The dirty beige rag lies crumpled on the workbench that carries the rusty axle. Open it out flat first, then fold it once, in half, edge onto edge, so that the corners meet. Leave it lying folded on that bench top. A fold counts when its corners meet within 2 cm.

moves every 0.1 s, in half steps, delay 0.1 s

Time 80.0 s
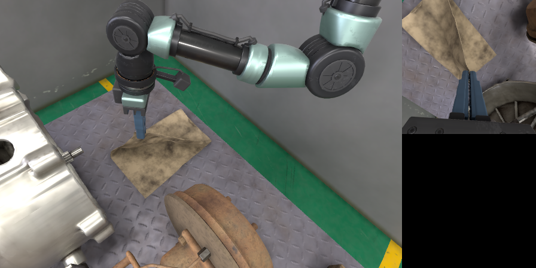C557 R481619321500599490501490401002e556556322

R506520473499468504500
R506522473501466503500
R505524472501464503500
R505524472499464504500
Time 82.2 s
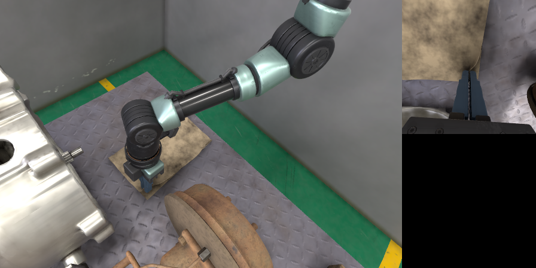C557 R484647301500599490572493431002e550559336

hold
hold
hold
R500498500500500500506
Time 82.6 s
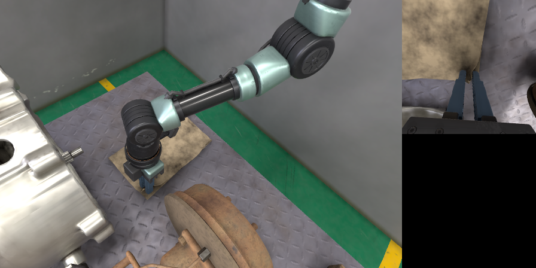C557 R484647301500599490572493431012e550559336

R499488502
R499472502
R501452503
R501444506
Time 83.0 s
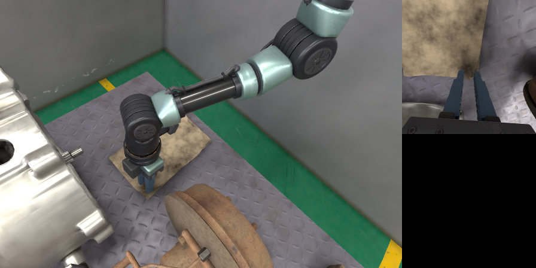C557 R484641301500599489572493431018e552559335

R501454506
R499468504
R501484503
hold
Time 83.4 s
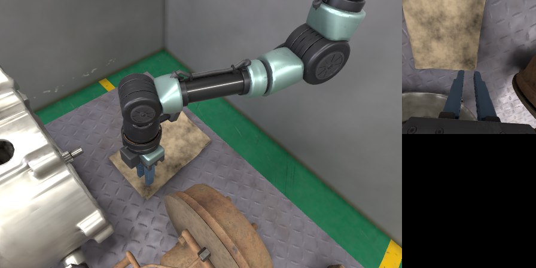C557 R484633302500599489572493431018e555558332

hold
R517484514504500501509
R537464532510500499523
R554452546513498499500
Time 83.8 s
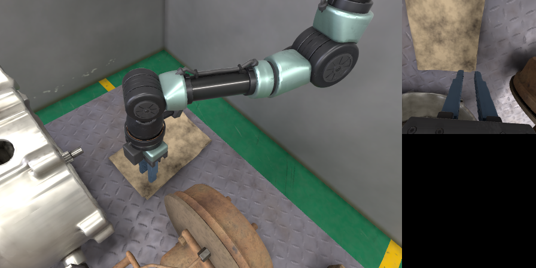C557 R488629305500600493572495431035e561557329

R564448560513500499518
R570454568510500499500
R570460576507498500512e576468476
R569462577
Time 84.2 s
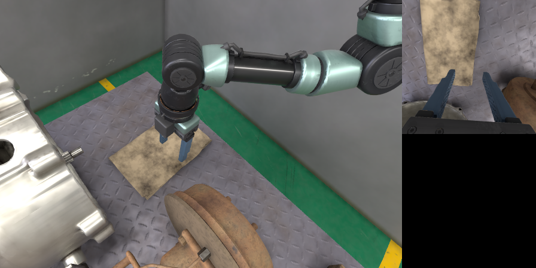C557 R503619320499600499573500431065e578551323

R569464577502498497512
R565468575501498498500
R558472568503498499503
R545478552
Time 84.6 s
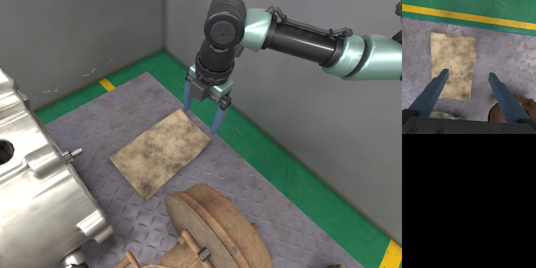C557 R517612336499600500573500432080e591544321

R528486533
R513494516
hold
hold
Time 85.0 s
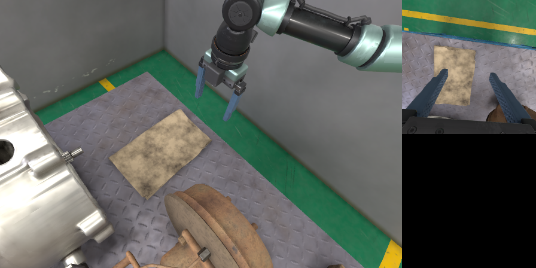C557 R521610340500600501574501432080e594542321

R500500500
hold
hold
hold
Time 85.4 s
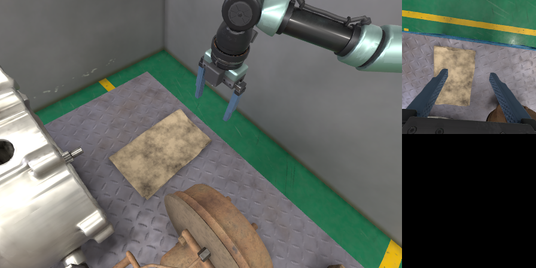C557 R521610340500600501574501432080e594542321

hold
hold
hold
hold
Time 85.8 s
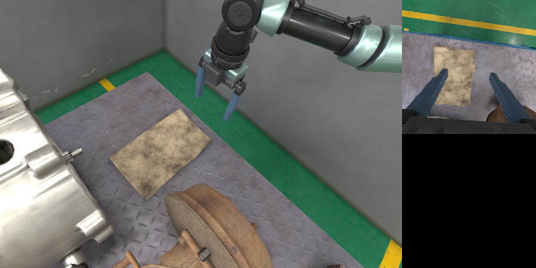C557 R521610340500600501574501432080e594542321

done
